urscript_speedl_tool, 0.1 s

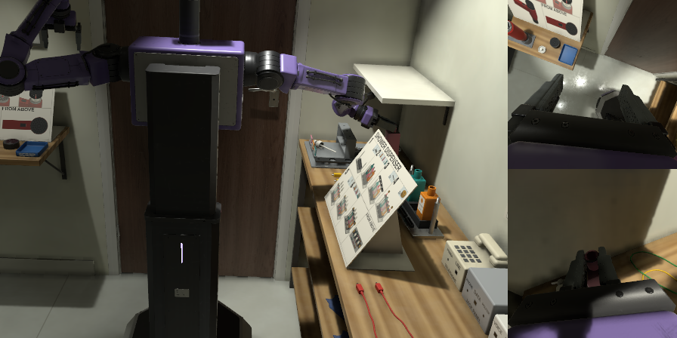R 581 663 1932, 93 31 -22, -23 2 -97, 22. L -631 378 1788, -15 90 41, 98 7 21, 94. Base. Camera 828, 2 41 91, 100 -5 0

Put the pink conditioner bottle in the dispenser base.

speedl(in_tool([-0.043, 0.147, -0.179, -0.58, -0.10, 0.17]), a=5) # right
rq_move(254) # right
speedl(in_tool([0.000, 0.000, 0.000, 0.00, 0.00, 0.00]), a=5) # left
rq_move(0) # left
set_base([0.000, 0.000, 0.00])
